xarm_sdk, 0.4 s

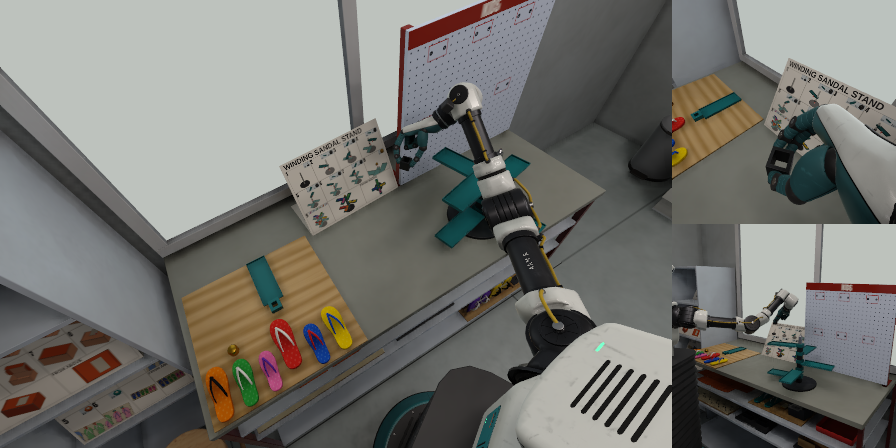R 484 -558 358, -1 57 -82, 100 2 0, 23, tips 14 27 124, 24 65 125, 6 66 125, -10 43 56, -22 42 51. Base. Camera 194 115 1025, 41 -45 -79, -83 -54 -12
arm.set_servo_cartesian([483.8, -557.7, 358.3, 180.0, -35.0, 91.3])
arm.set_gripper_position(204)
arm.move_thumb(14.4, 27.5, 124.1)
arm.move_index(23.6, 65.2, 124.8)
arm.move_middle(5.7, 65.8, 124.8)
arm.move_ring(-9.8, 42.6, 55.9)
arm.move_little(-21.6, 41.8, 50.9)
base.move(0.0, 0.0, 0.0)

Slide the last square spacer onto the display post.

arm.set_servo_cartesian([484.1, -556.7, 359.0, 179.9, -34.9, 91.3])
arm.set_gripper_position(74)
arm.move_thumb(15.4, 43.9, 119.1)
arm.move_index(22.7, 56.9, 122.4)
arm.move_middle(5.9, 58.6, 122.1)
arm.move_ring(-9.9, 42.9, 55.8)
arm.move_little(-21.1, 41.3, 51.2)
base.move(-16.3, -61.3, -11.9)
